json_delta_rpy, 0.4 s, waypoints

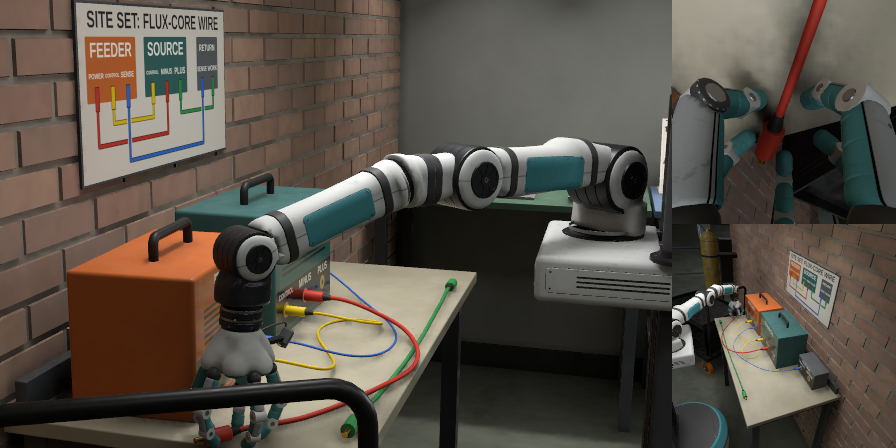R 540 613 817, 5 7 -100, -25 97 5, 60, tips 0 -38 146, 35 -12 146, 23 31 147, -22 31 146, -35 -12 147. Base. Camera 58 1760 1359, 27 -94 -20, -96 -28 1

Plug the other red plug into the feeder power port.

{"arm": {"position": {"x": 0.1, "y": 0.2, "z": -0.3}, "grip": 0.22, "thumb": {"thumb_x": 0.0, "thumb_y": 13.1, "thumb_z": 0.0}, "index": {"index_x": -12.2, "index_y": 4.3, "index_z": 0.1}, "middle": {"middle_x": -8.1, "middle_y": -11.2, "middle_z": 0.1}, "ring": {"ring_x": 7.6, "ring_y": -10.6, "ring_z": 0.1}, "little": {"little_x": 13.3, "little_y": 4.1, "little_z": 0.1}}, "base": {"forward": 0.1, "left": 0.1, "turn_left": 0.0}}
